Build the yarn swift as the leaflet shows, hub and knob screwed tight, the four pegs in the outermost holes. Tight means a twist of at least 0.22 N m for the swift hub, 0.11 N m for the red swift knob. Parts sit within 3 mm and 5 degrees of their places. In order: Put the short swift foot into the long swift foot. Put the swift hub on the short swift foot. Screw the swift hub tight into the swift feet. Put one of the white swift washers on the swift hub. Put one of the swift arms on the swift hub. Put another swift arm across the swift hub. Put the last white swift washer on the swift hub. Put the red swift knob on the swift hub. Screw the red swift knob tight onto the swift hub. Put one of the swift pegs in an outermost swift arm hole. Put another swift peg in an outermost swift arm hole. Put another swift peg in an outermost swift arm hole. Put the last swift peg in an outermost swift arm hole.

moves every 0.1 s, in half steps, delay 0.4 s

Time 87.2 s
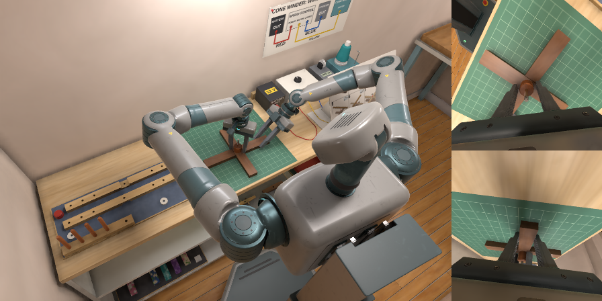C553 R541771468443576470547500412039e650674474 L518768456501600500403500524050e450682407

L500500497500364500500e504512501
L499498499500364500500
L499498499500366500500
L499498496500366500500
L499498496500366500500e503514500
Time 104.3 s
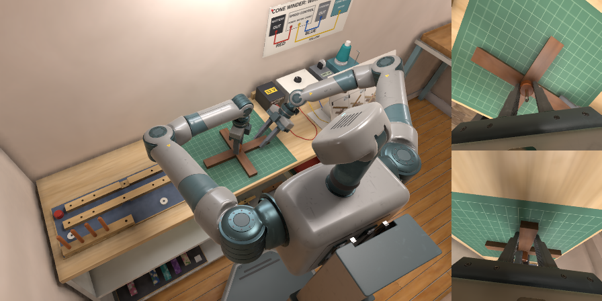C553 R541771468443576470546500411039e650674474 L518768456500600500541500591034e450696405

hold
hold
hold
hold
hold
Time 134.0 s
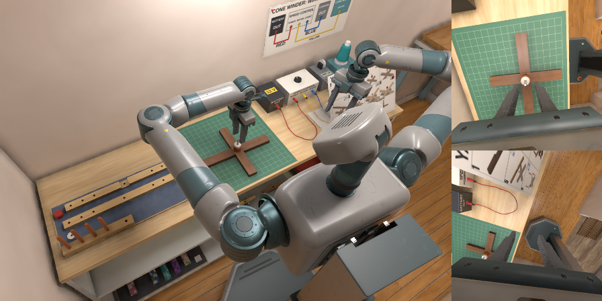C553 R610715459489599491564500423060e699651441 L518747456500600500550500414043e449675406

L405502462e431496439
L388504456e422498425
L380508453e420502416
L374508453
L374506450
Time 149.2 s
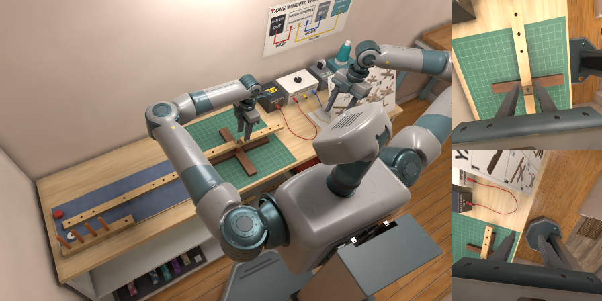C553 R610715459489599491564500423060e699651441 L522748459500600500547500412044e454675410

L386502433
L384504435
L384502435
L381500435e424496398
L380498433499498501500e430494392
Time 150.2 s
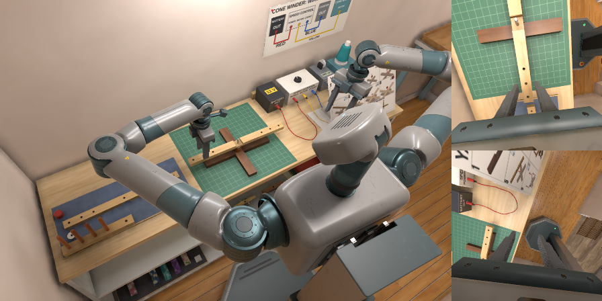C553 R610715459489599491564500423060e699651441 L479749435500600501548501412044e421674376

L383500433
L383500433
L386502433499498501500
L386506433
L388518433
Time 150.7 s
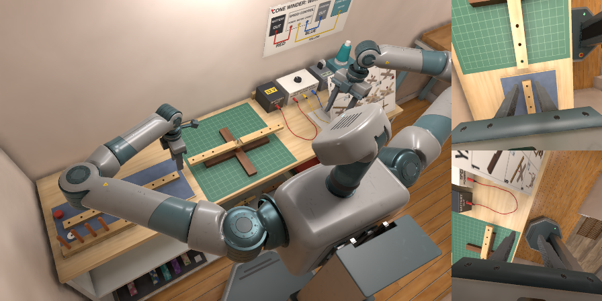C553 R610715459489599491564500423060e699651441 L454750422501600500549500413044e410674352

L391530436
L401548443e496512425
L412560449e499512442
L431562459
L446554466
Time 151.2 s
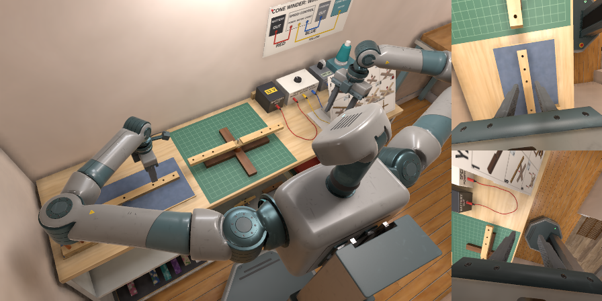C553 R610715459489599491564500423060e699651441 L431752408501600500550500413044e406675329

L463540477501498501500
L476526484
hold
hold
L500500497
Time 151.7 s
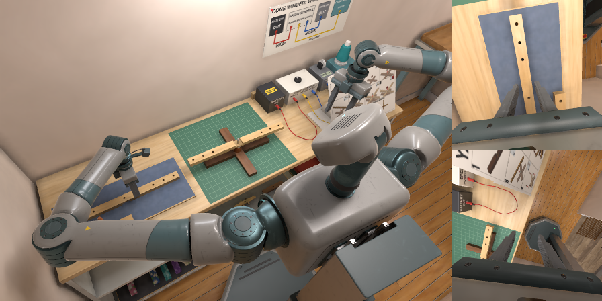C553 R610715459489599491564500423060e699651441 L415763399501600500550499413044e405678317

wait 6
L503498500
L504498501
hold
hold
hold
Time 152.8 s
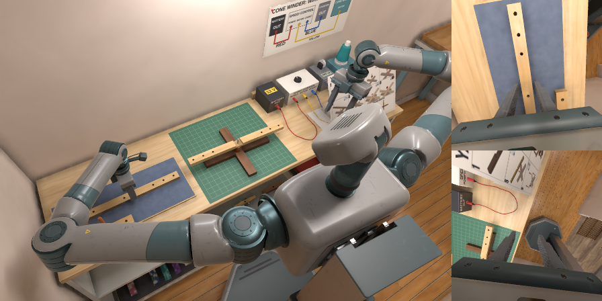C553 R610715459489599491564500423060e699651441 L412766398500600500550500414044e405679315

hold
L501504499
L501510499
L503518500
L501524501
L501524501
L501520501
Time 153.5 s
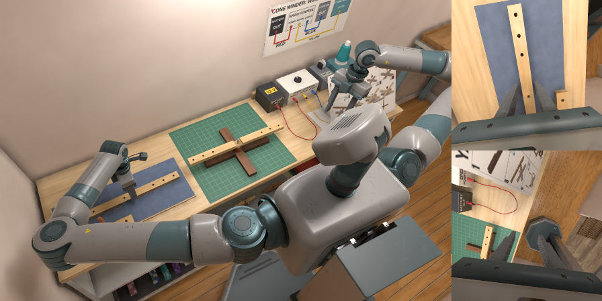C553 R610715459489599491564500423060e699651441 L413766398500600500550500414044e405679315

hold
hold
L501500499
L501500499500500500460
L501498499500500500460
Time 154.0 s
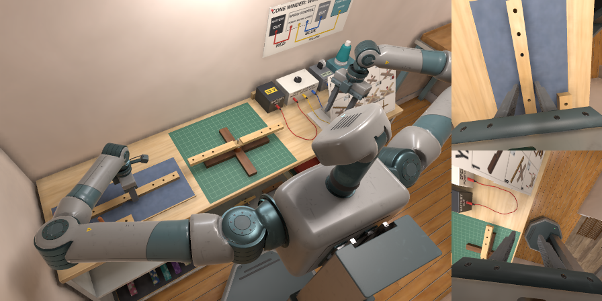C553 R610715459489599491564500423060e699651441 L413771399500600500550500414044e405681317

L501498499500500500462
hold
hold
hold
hold
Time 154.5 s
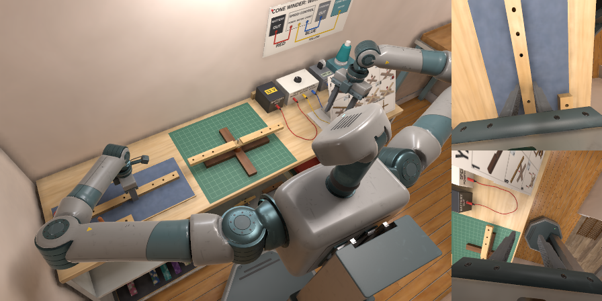C553 R610715458489599491564500423060e699651441 L413771399500600500550500414032e405681317

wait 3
L501490499
L501482499
L501462499
L501444499
L500420497
L503402500
L518392510e497466508
L538394524500496500500e500464528
L566420541499494501500
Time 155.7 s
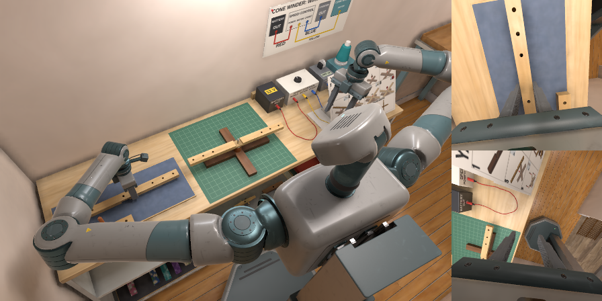C553 R610715459489599491564500423060e699651441 L413767399500600500550500414032e405680316

L590448554499490501500
L604472563497490500500
L612484564500488500500
L614488564501486499500e512490603
L616490563501480499500
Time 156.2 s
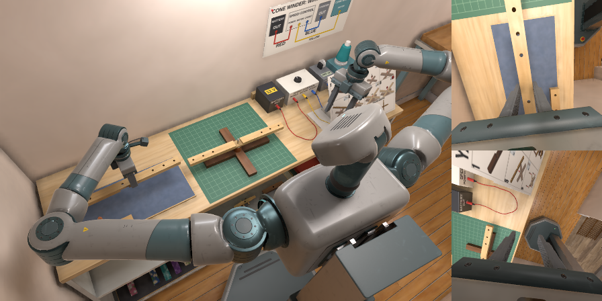C553 R610714458489599491564500423060e699651441 L418748402500600501552501415032e405674318

L613488565501472499500
L609490564500464500500
L600492561500458500500
L592494555500454500500
L585496554501452499500
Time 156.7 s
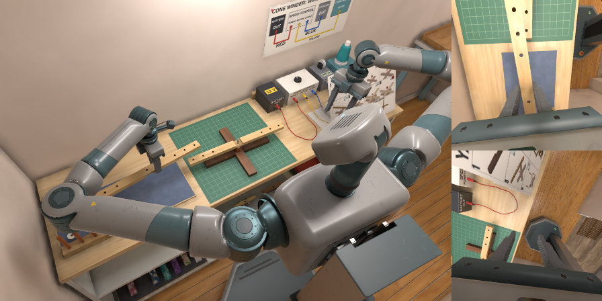C553 R610715459489599491564500423060e699651441 L440744416500600500560500420032e407672337

L580496553501452499500e535496586
L578496553500452500500e539496588
L578496553500452500500e541490584
L576496551500452500500
L576496551500452500500
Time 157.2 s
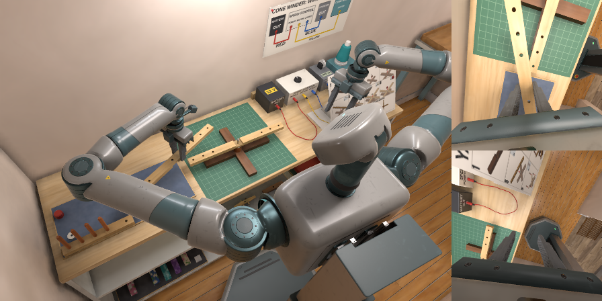C553 R610715459489599491564500423060e699651441 L460743428500600500581500441032e412671358

L576494551500452500500
L578494550501452499500
L578496550501452499500
L579496551501452499500
L579498551500452500500
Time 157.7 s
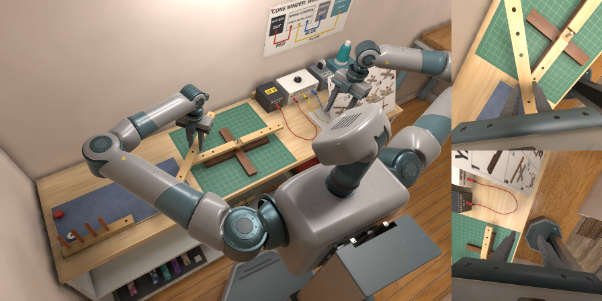C553 R610715459489599491564500423060e699651441 L476743440500600500596500473032e421670375

L578498553500452500500
L576496548500452500500e568494568
L576496548500454500500
L576502548503456500500
L576512548503460500500
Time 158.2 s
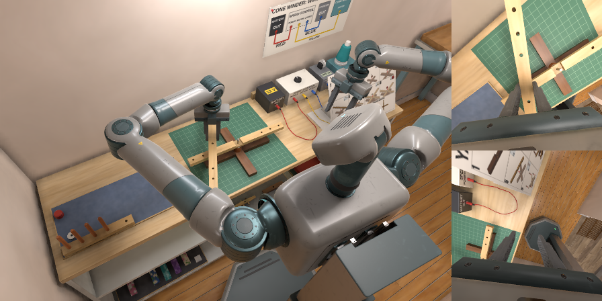C553 R610715459489599491564500423060e699651441 L492742451500600500600500508032e432670391

L564530538503470500500
L545540526500482500500
L524540510
L508532503
hold
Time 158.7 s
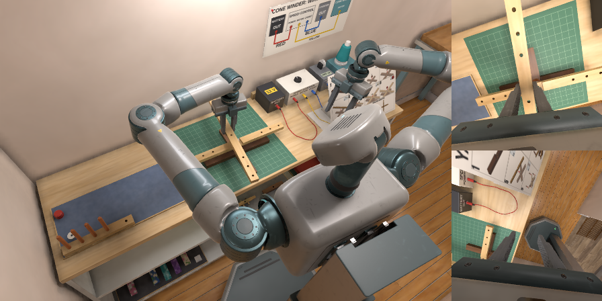C553 R610715459489599491564500423060e699651441 L508743461500600500592500540032e446670404

hold
hold
hold
hold
L499498496
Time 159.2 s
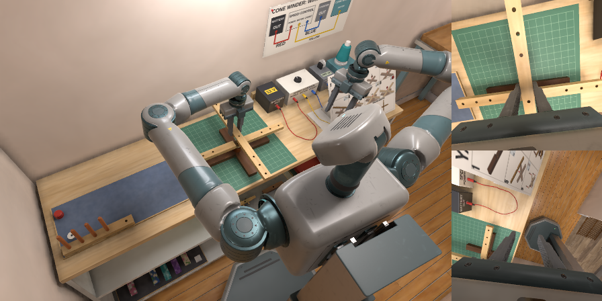C553 R610715459489599491564500423060e699651441 L514750465500600500588500547032e451675408

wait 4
L499498496
hold
hold
L497498494
L497502494
L494504494
L496504496
hold
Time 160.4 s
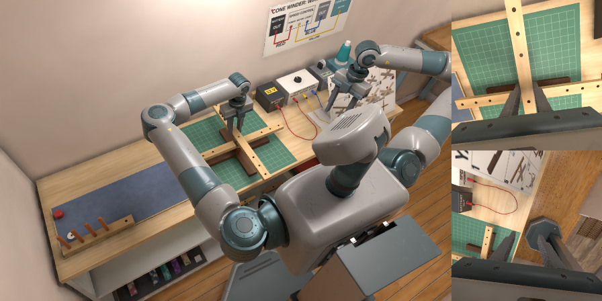C553 R610715459489599491564500423060e699651441 L514751465500600500588500547032e451675408

hold
hold
hold
hold
L500500497
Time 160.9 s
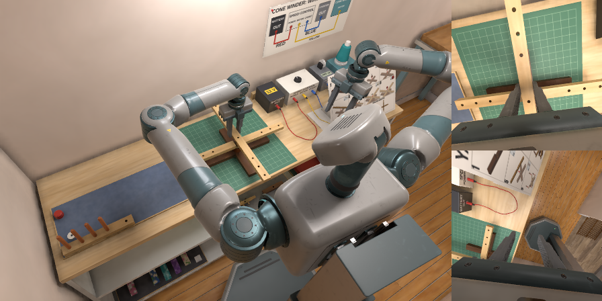C553 R610715459489599491564500423060e699651441 L513752464500600500588500547032e450676407

L501502499
L501504499
L500504500
L500506497
L499506499
hold
L497504497
hold
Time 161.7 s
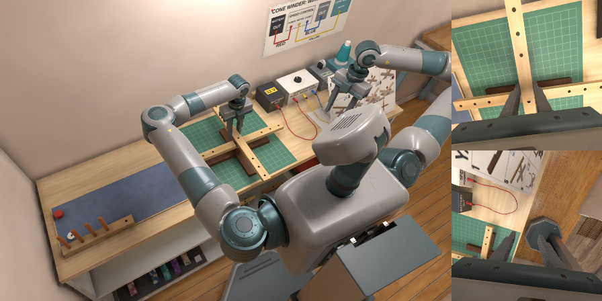C553 R610715459489599491564500423060e699651441 L513753465500600500588500547032e451676408

hold
L500498497
hold
hold
L500500497
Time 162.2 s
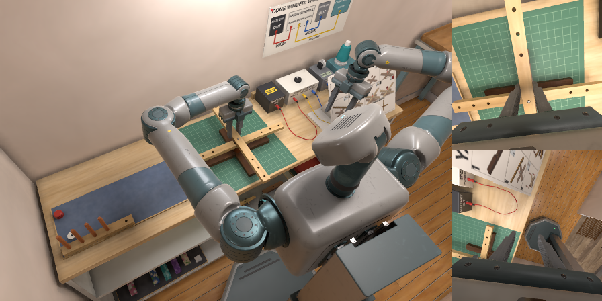C553 R610715459489599491564500423060e699651441 L513754465500600500588500547032e451677408

L499504496
L499508496
L499512496
L500512497
L500512497
L500512497
L500512497
L500512497
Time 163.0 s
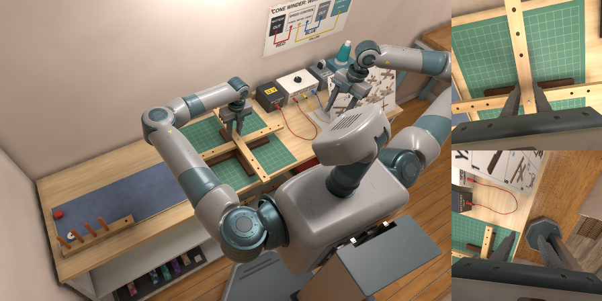C553 R610715459489599491564500423060e699651441 L513756465500600500588500547032e451678408

L499510499
hold
hold
hold
hold
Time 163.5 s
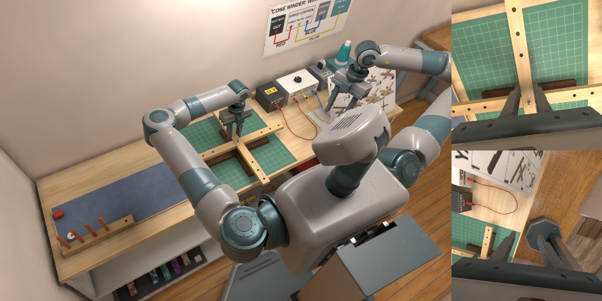C553 R610715459489599491564500423060e699651441 L513759465500600500588500547032e451680408

hold
hold
L499506496503498500514
L499506496503498500512
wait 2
L500494497
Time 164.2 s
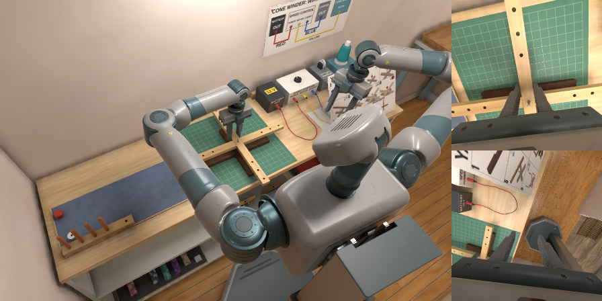C553 R610715459489599491564500423060e699651441 L513759465500600499588500547032e451681408

L500490497
L499478499
L497464497
L497450497
L500446497
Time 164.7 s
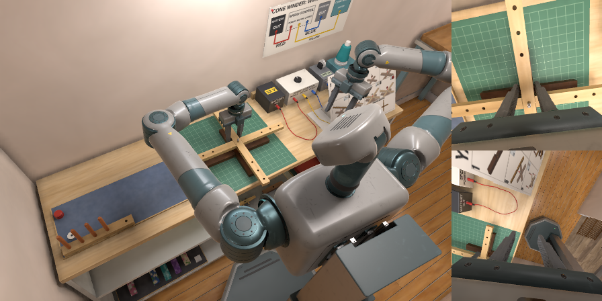C553 R610715459489599491564500423060e699651441 L513760465500600500588500547044e451681407

L500450497
L500462497e504476501
L500474497
hold
hold
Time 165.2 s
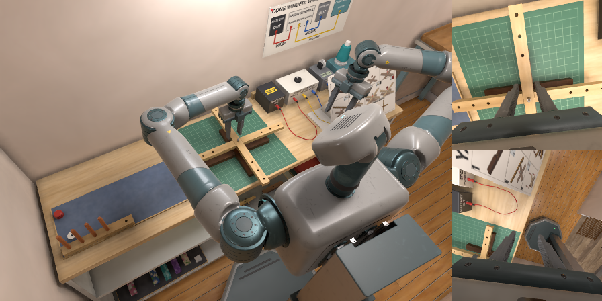C553 R610715459489599491564500423060e699651441 L513753465500600500588500547044e450678407

hold
L493496493
L484496487
L469496477
L455498466
L435498455
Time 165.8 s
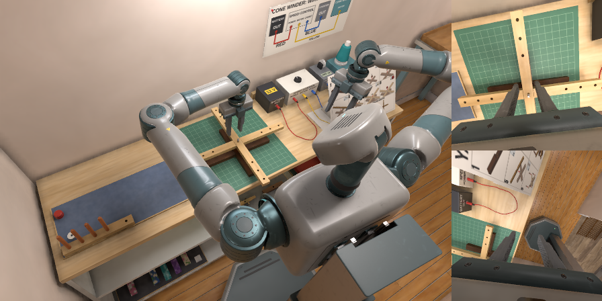C553 R610715459489599491564500423060e699651441 L513748465500600500588500547044e450674407

L420498445
Re499500501 L403496436e422496428
L393496429e417496416
Re494498503 L389496425e420494408
L390496423e424498406
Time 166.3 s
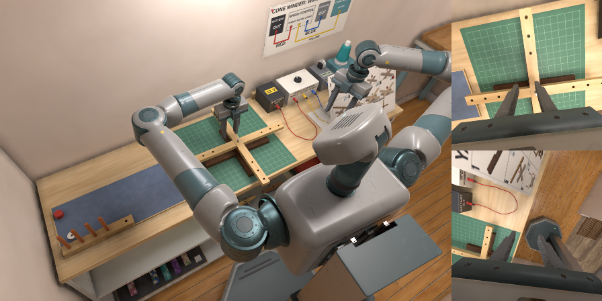C553 R610715459489599491564500423060e699651441 L507748460500600500588500547044e444674402

Re494504503 L390498423e428498399
L390496423
L390498420499498501500
L391494419
L391494419
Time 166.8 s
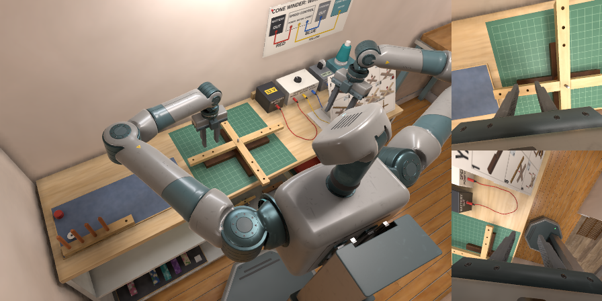C553 R610715459489599491564500423060e699651440 L486748447500600501588500547044e427673385

L390494420
L387496420499498499500e459500382
L386498422e466498384
L386498422e472498384
L389498422e479502391
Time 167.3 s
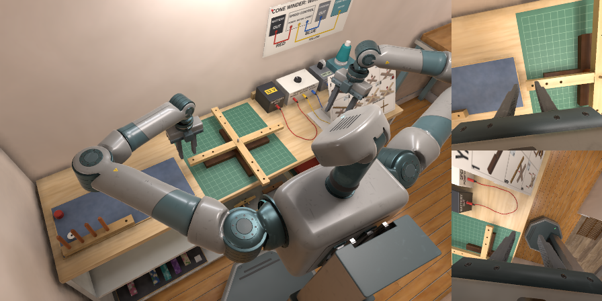C553 R610715459489599491564500423060e699651440 L464747431500600501588500548044e414673362

L389498425e485502394
L389496425e489502395
L389496425e495500404
L390492426500498503500
L391494428
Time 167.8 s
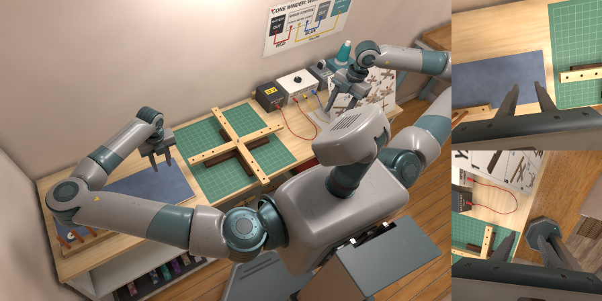C553 R610715458489599491564500423060e699651440 L440747415501600500587499549044e407673337

L393496426
L391498425
L393498423
L391498422
L391498422500498500500
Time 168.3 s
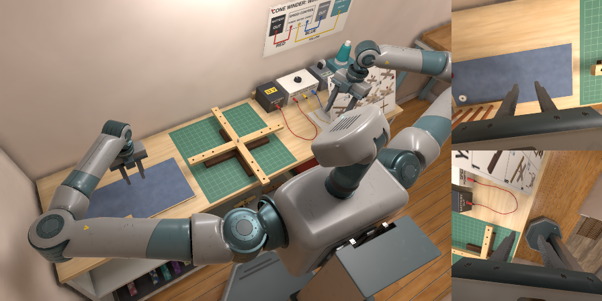C553 R610715459489599491564500423060e699651440 L420746402501600500587499549044e405674316

L391500422
L393502420
L396510418
L401516412
L410528409
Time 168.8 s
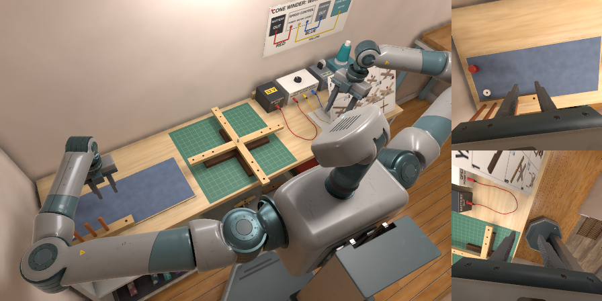C553 R610715458489599491564500423060e699651440 L395746385501600500587499549044e407675300

L417540408
L428552414
L439562425
L461564449
L480564469
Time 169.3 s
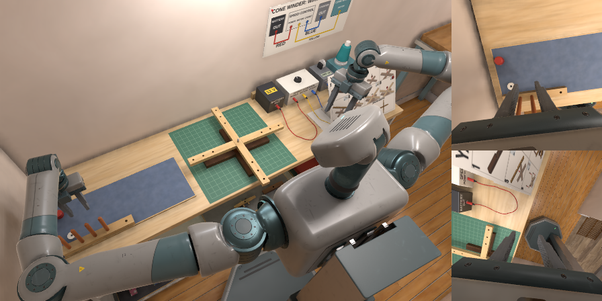C553 R610715458489599491564500423060e699651440 L374749368501600501587499550044e409676291

L496550487
L503536494
hold
hold
L501500499
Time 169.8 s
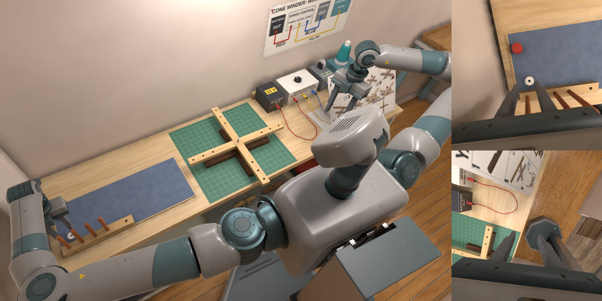C553 R609714458489599491564500423060e699651440 L362761355501600500587499550044e411678286

hold
hold
hold
hold
hold
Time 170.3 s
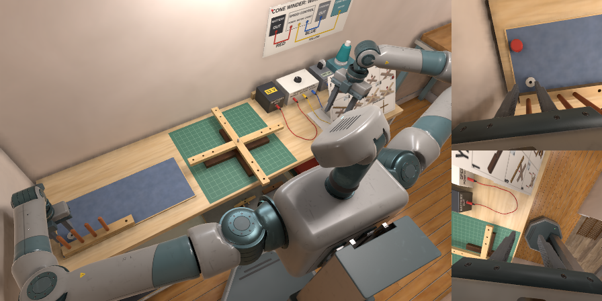C553 R610715458489599491564500423060e699651441 L362766354500600500587499550044e410678286

hold
L506496503
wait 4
L504502501
L508504506
L511510509
L513512510
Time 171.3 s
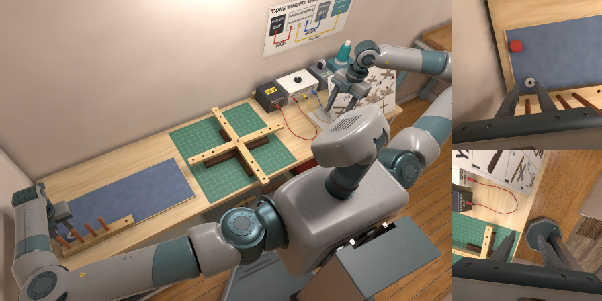C553 R610715458489599491564500423060e699651441 L363766355500600500587499550044e410678287

L513514510
L511510509
L508506506
hold
hold
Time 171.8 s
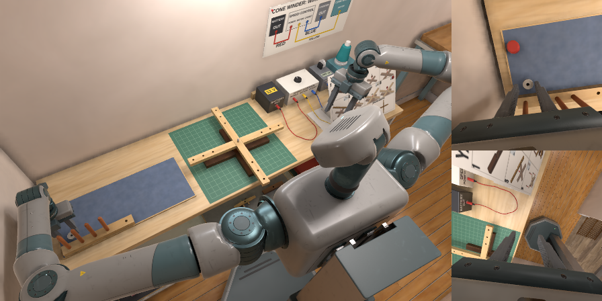C553 R610715458489599491564500423060e699651441 L364768356500600500587499550044e410679287

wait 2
L501500499
L501504499
L501508499
L501508499
L501508499
L500506497
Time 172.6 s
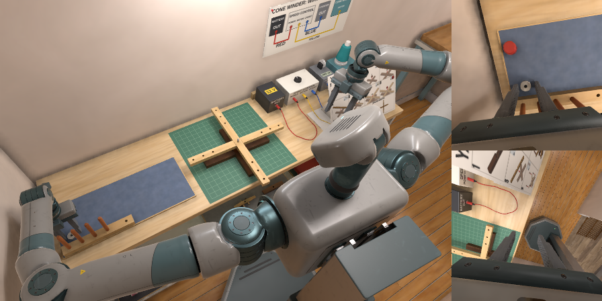C553 R610715458489599491564500423060e699651441 L365769357500600500587499550044e410679288

hold
hold
hold
L501498499499500501496
hold
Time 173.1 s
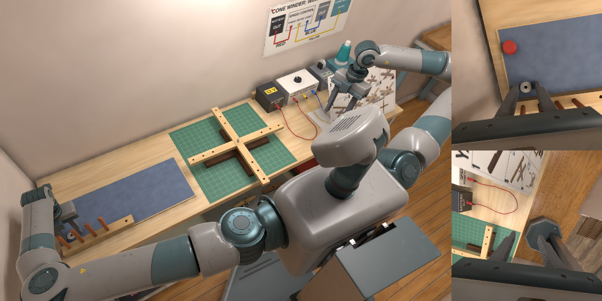C553 R610715458489599491564500423060e699651441 L365771357500600500587499550044e410679289

L503498500500500500496
hold
L501498499500500500496
hold
L503498497500500500496
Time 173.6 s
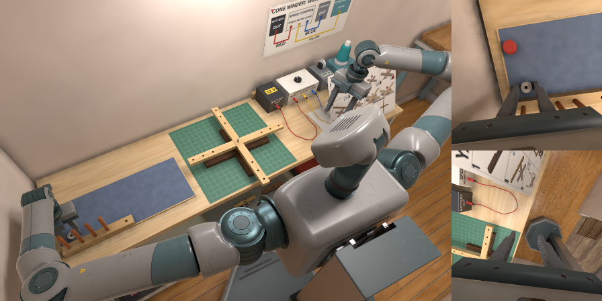C553 R610715458489599491564500423060e699651441 L365772357500600500587500550040e410679289

Le497494503
L503498500500500500496
L501498499
L501498499500500500496
L501498499
